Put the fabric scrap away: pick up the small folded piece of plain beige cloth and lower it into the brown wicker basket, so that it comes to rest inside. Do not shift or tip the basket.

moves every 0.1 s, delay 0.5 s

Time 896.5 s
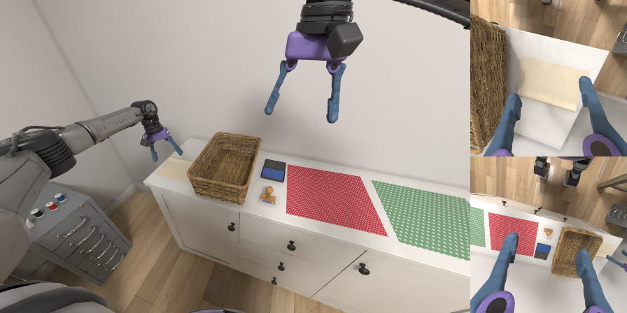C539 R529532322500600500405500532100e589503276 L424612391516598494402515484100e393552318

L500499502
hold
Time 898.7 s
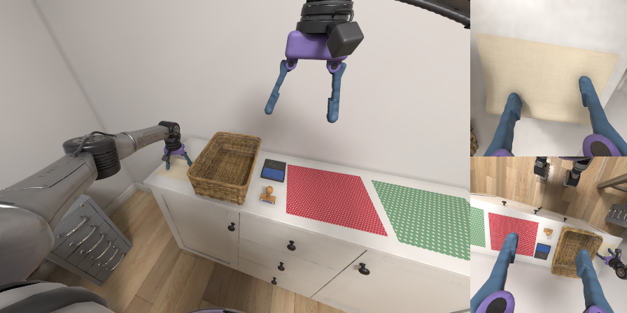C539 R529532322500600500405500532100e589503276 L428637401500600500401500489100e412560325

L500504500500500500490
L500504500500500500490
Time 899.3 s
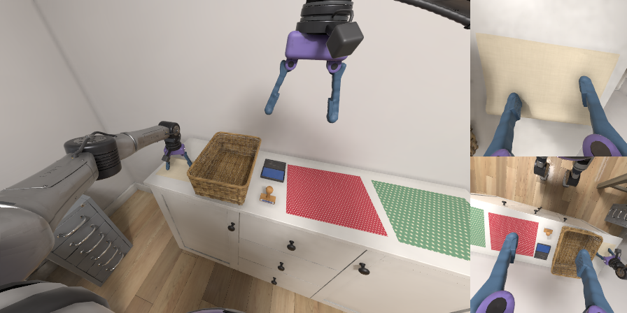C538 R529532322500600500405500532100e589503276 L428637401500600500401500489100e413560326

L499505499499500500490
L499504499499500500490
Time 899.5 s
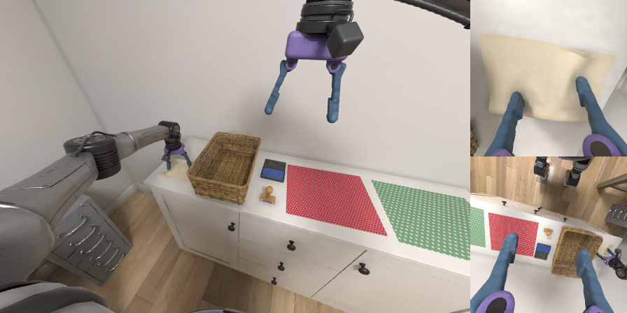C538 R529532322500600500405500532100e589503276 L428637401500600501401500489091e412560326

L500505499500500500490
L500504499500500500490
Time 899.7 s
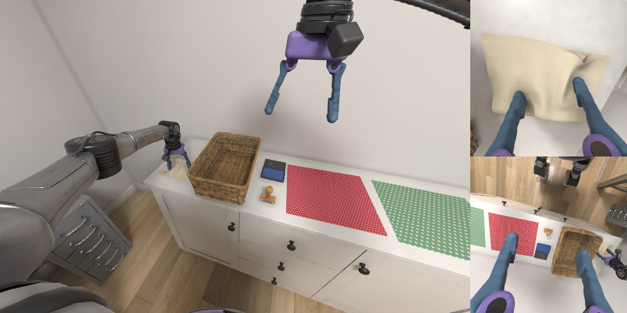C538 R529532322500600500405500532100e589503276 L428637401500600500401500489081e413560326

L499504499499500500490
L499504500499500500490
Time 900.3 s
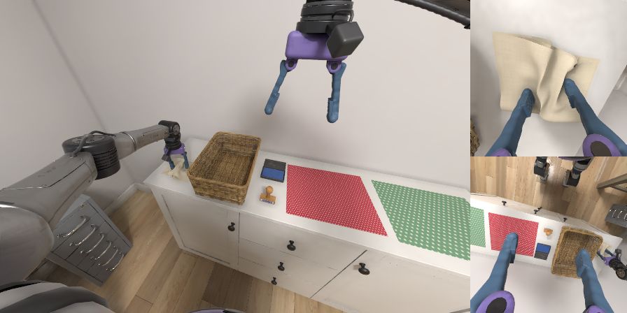C538 R529532322500600500405500532100e589503276 L428637401500600501401500489053e412559326

L499503500499500500490
L500503500499500500490
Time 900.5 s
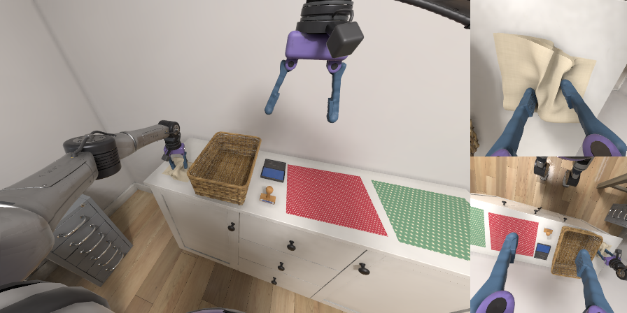C538 R529532322500600500405500532100e589503276 L428637401500600500401500489043e412559326

L500503500500500500491
L500503499500500500493
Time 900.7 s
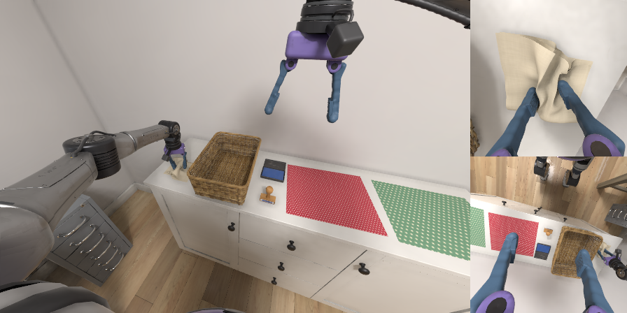C538 R529532322500600500405500532100e589503276 L428637401500600500401500489033e412559326

hold
L500503500500500500495
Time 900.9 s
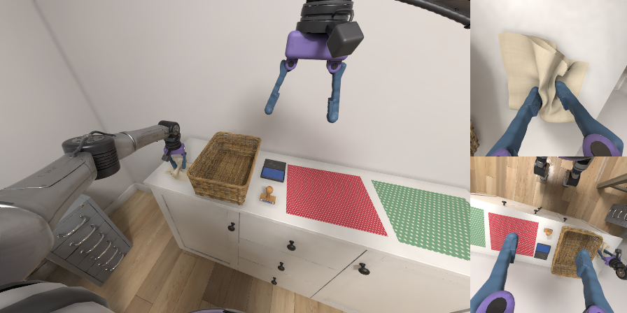C538 R529532322500600500405500532100e589503276 L428637401500600501401500489023e412559325

hold
L500504499
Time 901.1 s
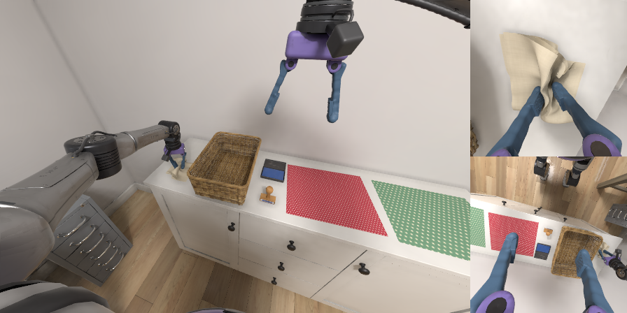C539 R529532322500600500405500532100e589503276 L428637401500600500401500489013e413560326

hold
hold
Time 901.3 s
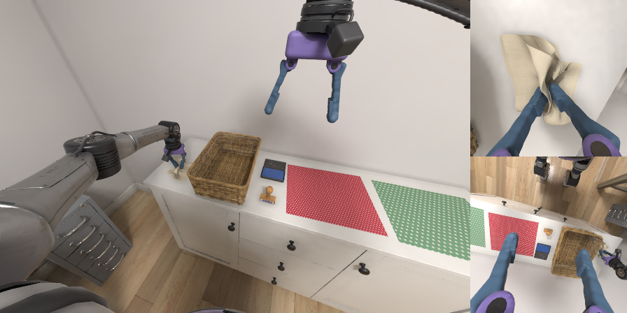C539 R529532322500600500405500532100e589503276 L428637401500600500401500489004e412560326

hold
hold
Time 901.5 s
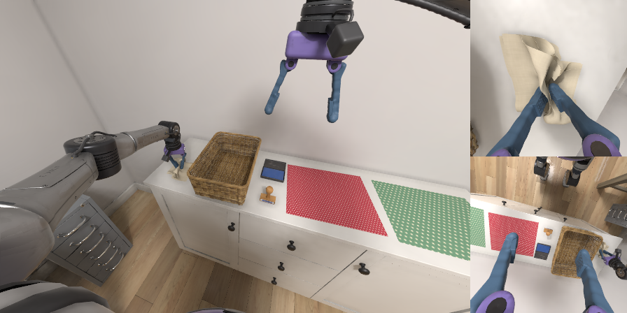C539 R529532322500600500405500532100e589503276 L428637401500600500401500489003e412560326

L500491500
L500480500
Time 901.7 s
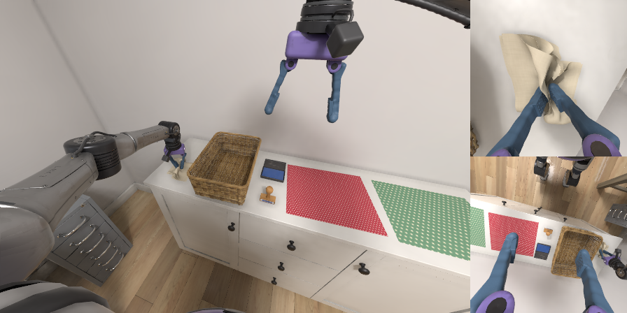C538 R529532322500600500405500532100e589503276 L428637401500600501401500489003e412560326

L500464500
L501452499
L500446499
L499446499
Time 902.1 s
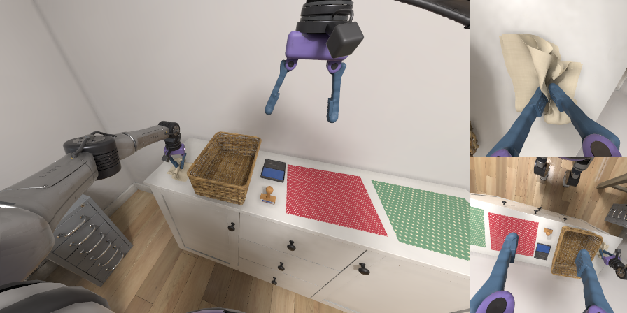C538 R529532322500600500405500532100e589503276 L428637401500600501401500489003e412560326

L499445501
L501445501
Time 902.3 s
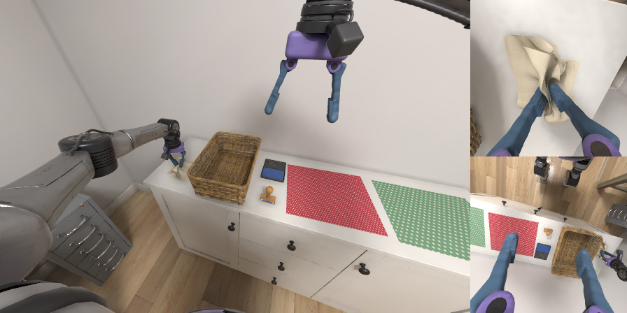C539 R529532322500600500405500532100e589503276 L428633401500600500401500489003e410558325

L504447500
L508450498
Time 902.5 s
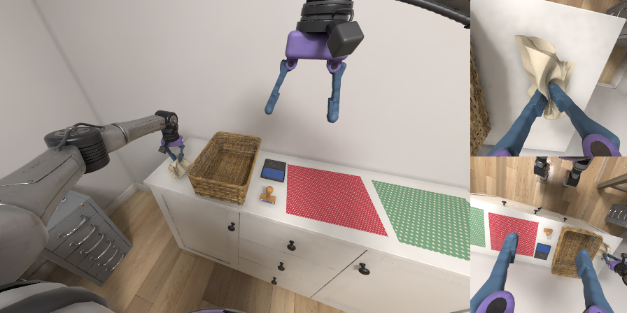C539 R529532322500600500405500532100e589503276 L428623401500600501401500489003e406553325

L514450495
L519451493
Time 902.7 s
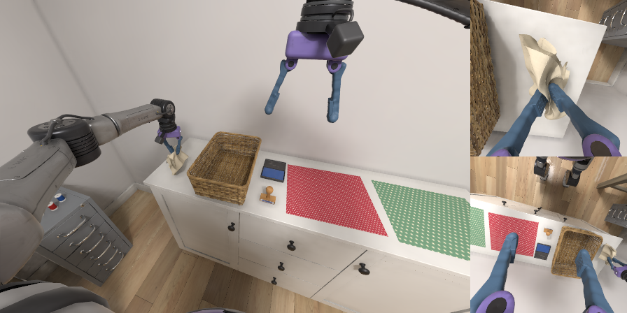C539 R529532322500600500405500532100e589503276 L428611400500600501401500489003e403548324

L521459492
L519472493
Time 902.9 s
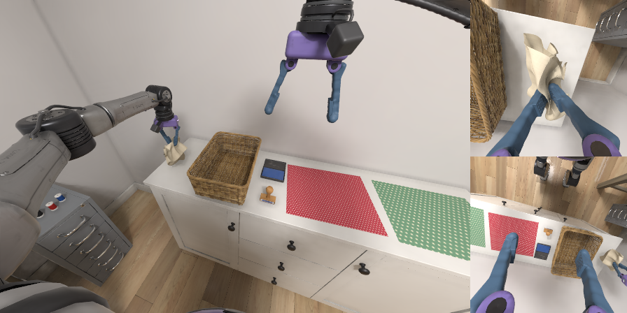C539 R529532322500600500405500532100e589503276 L428599401500600501401500489003e403543324

L510486497
hold
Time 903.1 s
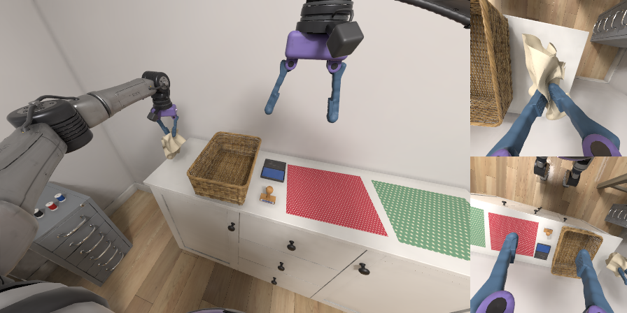C539 R529532322500600500405500532100e589503276 L429587400500600501401500489003e403538325

hold
hold
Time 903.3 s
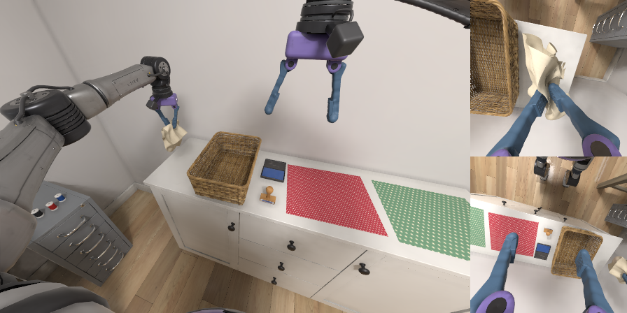C539 R529532322500600500405500532100e589503276 L433576399500600501401500489003e404533325

hold
hold
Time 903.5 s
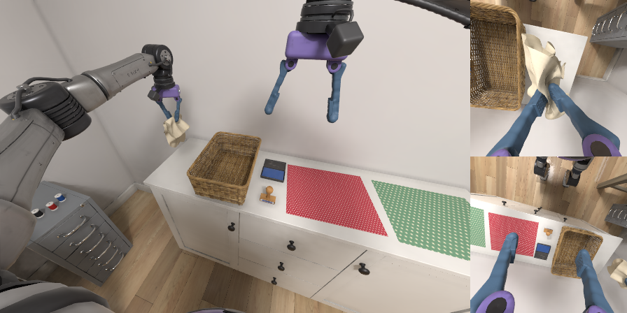C539 R529532322500600500405500532100e589503276 L438570397500600501401500489003e406531325

hold
hold
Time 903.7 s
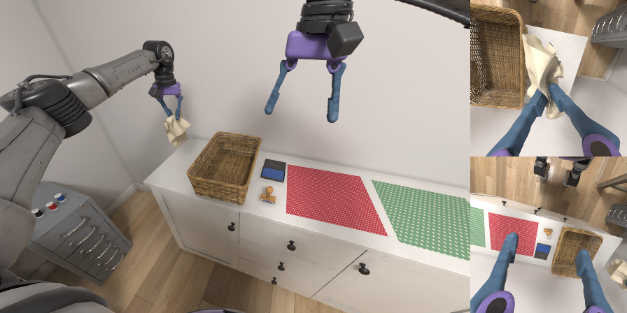C539 R529532322500600500405500532100e589503276 L438569397500600500401500489003e407530325

L512500496
L526499492
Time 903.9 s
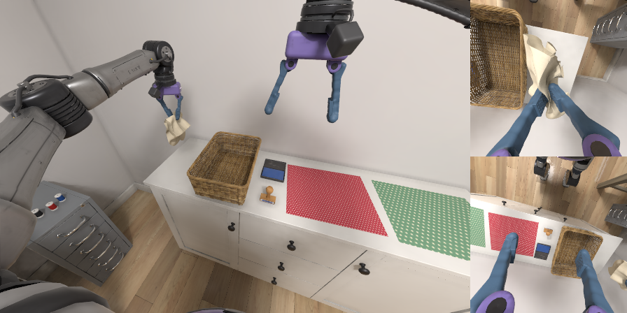C539 R529532322500600500405500532100e589503276 L438569397500600500401500489003e407530325

L540499487
L548499483
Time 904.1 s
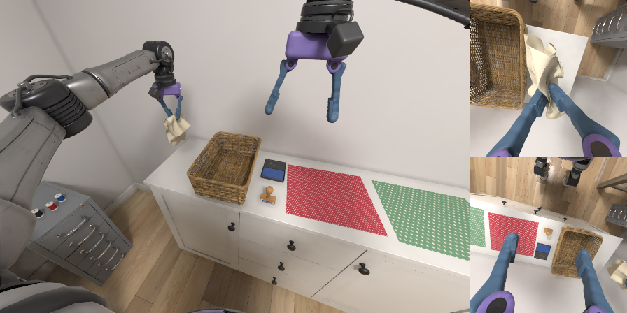C539 R529532322500600500405500532100e589503276 L438569397500600500401500489003e407530325

L551499482
L550500483
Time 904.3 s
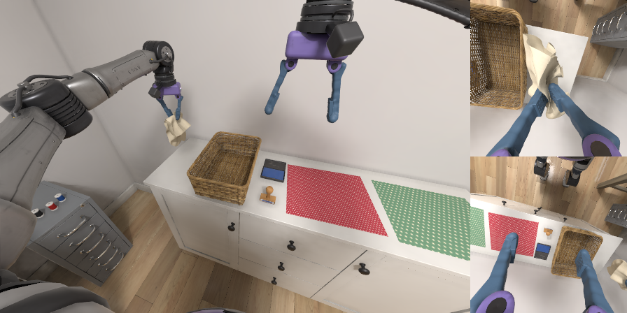C539 R529532322500600500405500532100e589503276 L438569397500600500401500489003e407530325

L550506483
L549513483
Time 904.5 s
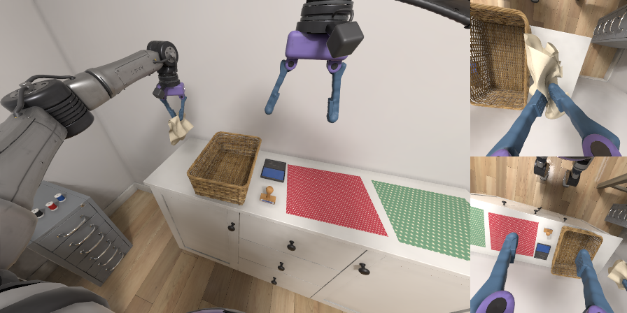C539 R529532322500600500405500532100e589503276 L444569395500600500401500489003e408530326

L542524486e519507505
L534535490
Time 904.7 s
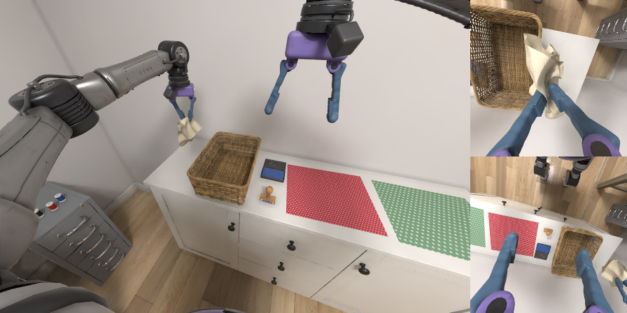C539 R529532322500600500405500532100e589503276 L454568392500600501401500489003e410530327

L522544496
L512549503
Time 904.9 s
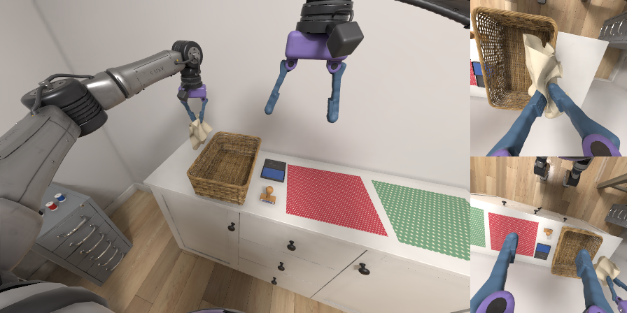C539 R529532322500600500405500532100e589503276 L465568388499600500401499489003e415530328

L507550506
L504550507
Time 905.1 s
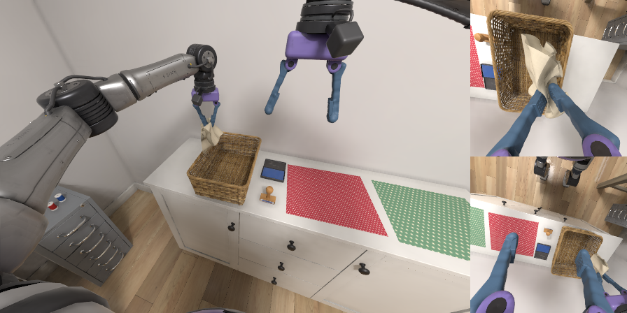C539 R529532322500600500405500532100e589503276 L476571384499600500401499489003e420531330

L502550506
L501550505
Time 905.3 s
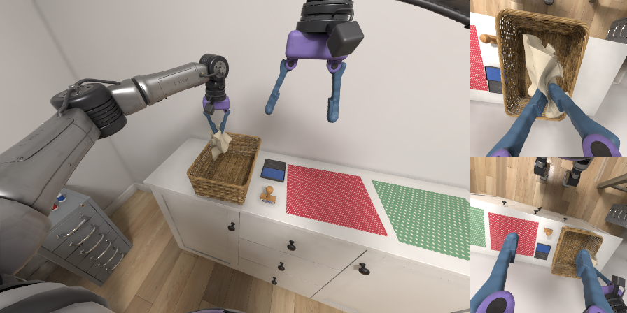C539 R529532322500600500405500532100e589503276 L484578382499600500401499489003e423534330

L501546504
L501540503
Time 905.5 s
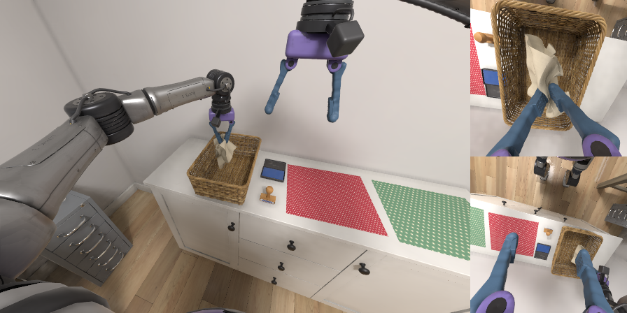C539 R529532322500600500405500532100e589503276 L487589382500600500401500489003e425539331

L501532502
L500525501
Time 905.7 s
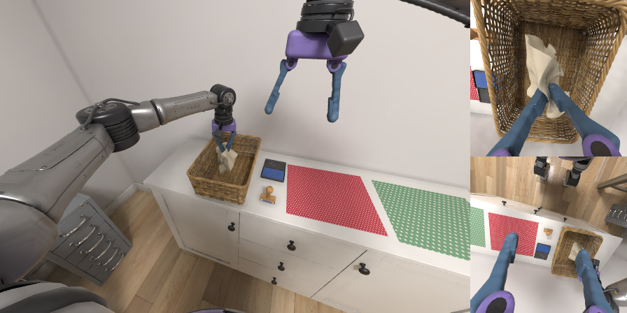C539 R529532322500600500405500532100e589503276 L488600383500600500401500489003e427544331

L500518501
L500512501
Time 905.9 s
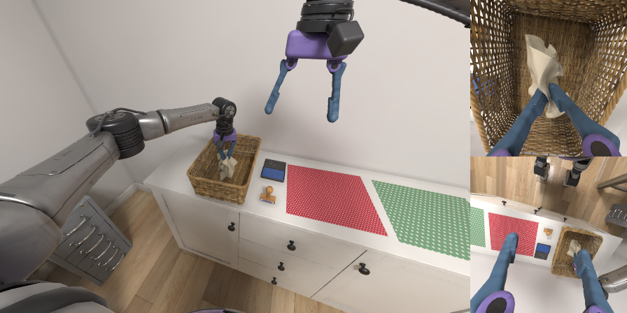C539 R529532322500600500405500532100e589503276 L488611384500600500401500489003e429549331

L500506500
hold
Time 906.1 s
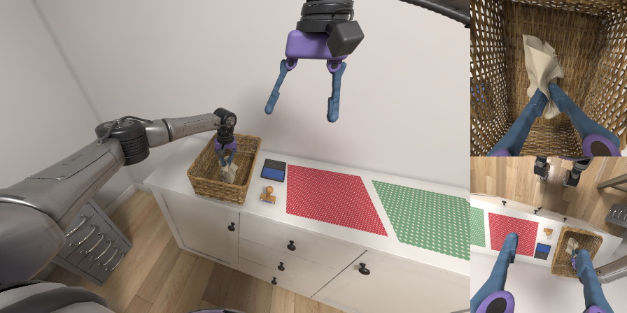C539 R529532322500600500405500532100e589503276 L488620385500600500401500489003e431553330

L500500500
hold
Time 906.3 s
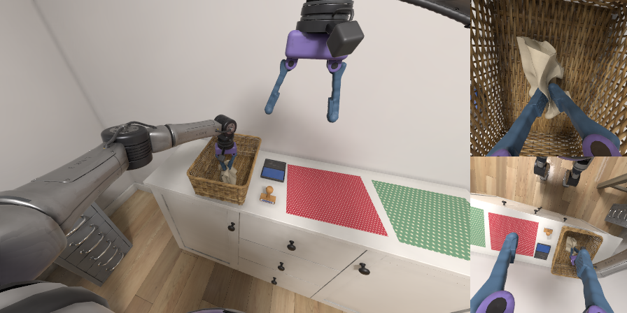C539 R529532322500600500405500532100e589503276 L488626385500600500401500489003e433556330

hold
L500499500500500500540
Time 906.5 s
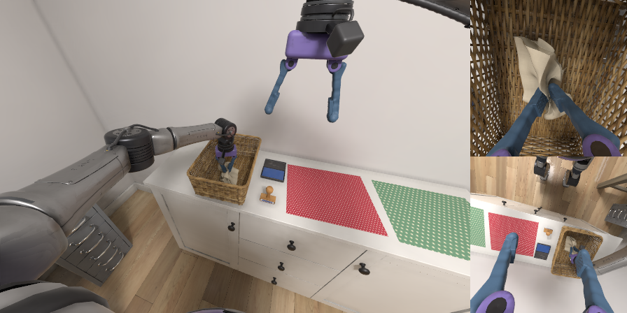C539 R529532322500600500405500532100e589503276 L488629386500600500401500489003e433557330

L500499500500500500540
L500497500500500500540
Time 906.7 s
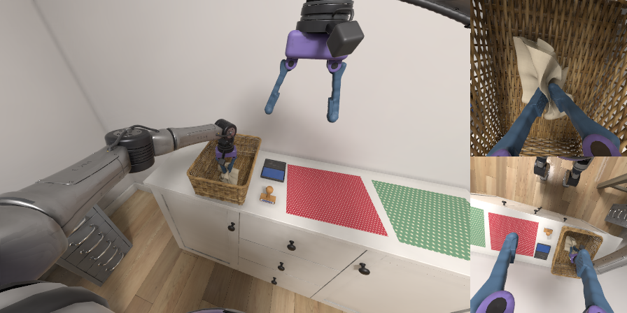C539 R529532322500600500405500532100e589503276 L488629386500600500401500489003e433557330

L500493500500500500540
L500483500500500500540
L500473500500500500540
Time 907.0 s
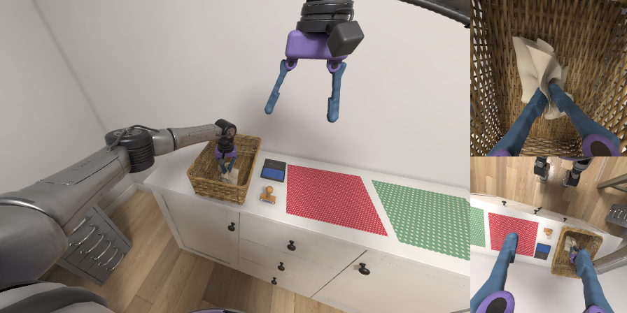C539 R529532322500600500405500532100e589503276 L488629386500600500401500489003e433557330

L500460499500500500540
L500449498500500500540
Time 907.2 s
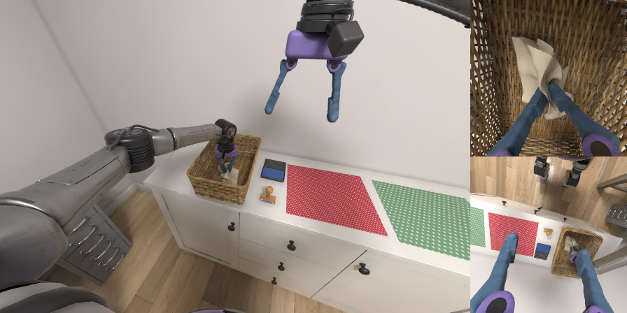C539 R529532322500600500405500532100e589503276 L488629386500600500401500489003e433557330

L498445496499500500534
L496446494
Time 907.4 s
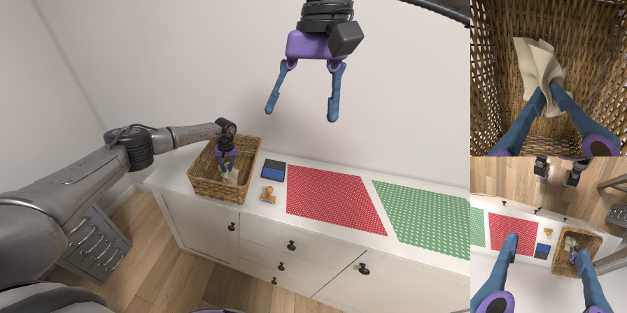C539 R529532322500600500405500532100e589503276 L488627386500600500401500489015e433557330

L494449487
L492453481
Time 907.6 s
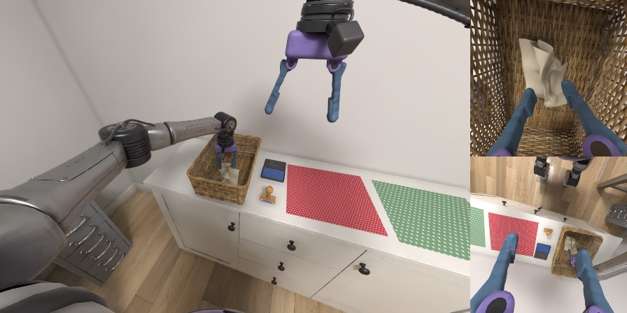C539 R529532322500600500405500532100e589503276 L488620386500600500401500489055e432554330

L493463482
L496475487
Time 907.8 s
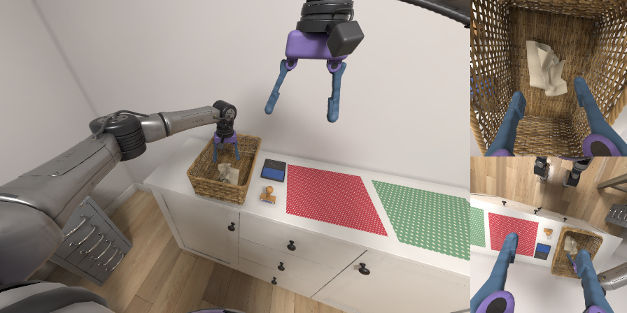C539 R529532322500600500405500532100e589503276 L488608385500600501401500489091e430549331

L499488494
hold
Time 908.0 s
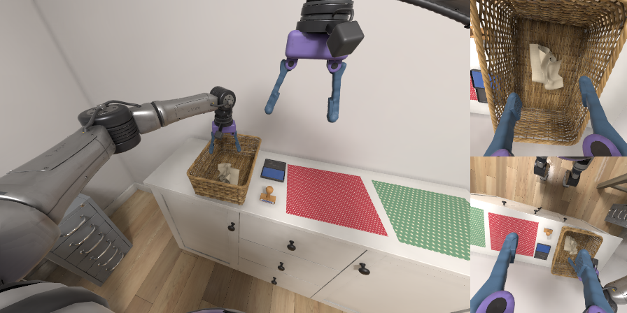C539 R529532322500600500405500532100e589503276 L487596383500600500401500489100e427543331

L500501500
hold
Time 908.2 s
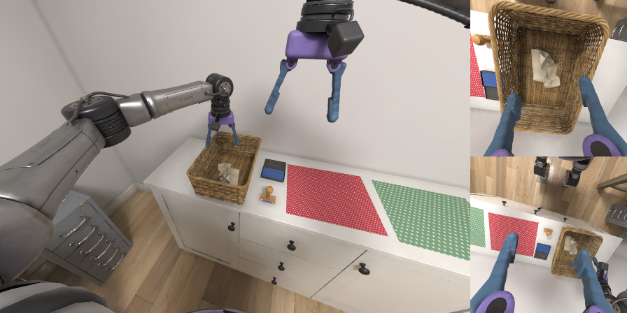C539 R529532322500600500405500532100e589503276 L485586379500600501401500489100e423539331

hold
hold
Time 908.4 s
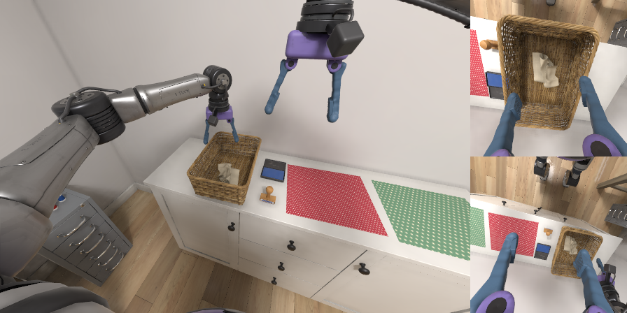C539 R529532322500600500405500532100e589503276 L485582377500600500401500489100e420536330

hold
hold
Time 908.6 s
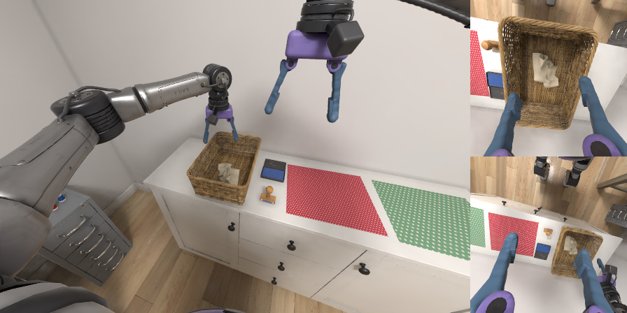C539 R529532322500600500405500532100e589503276 L485582376500600500401500489100e420536330

hold
hold
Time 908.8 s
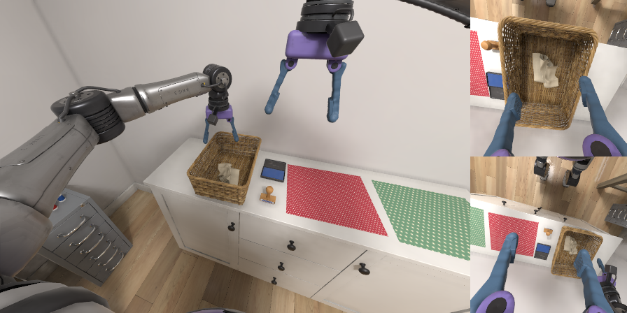C539 R529532322500600500405500532100e589503276 L485582376500600500401500489100e420536330

hold
hold
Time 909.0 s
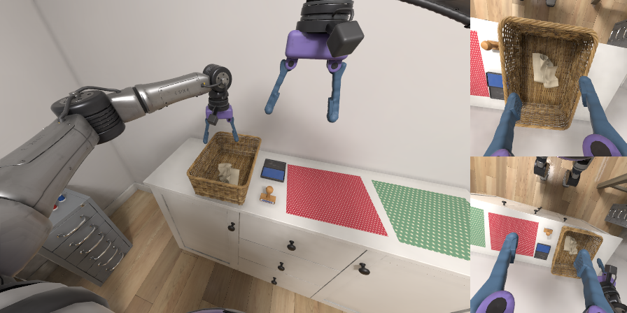C539 R529532322500600500405500532100e589503276 L485582376500600500401500489100e420536330

hold
hold
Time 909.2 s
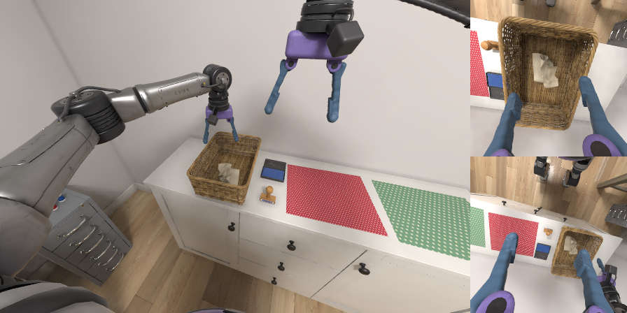C539 R529532322500600500405500532100e589503276 L485582376500600500401500489100e420536330

done
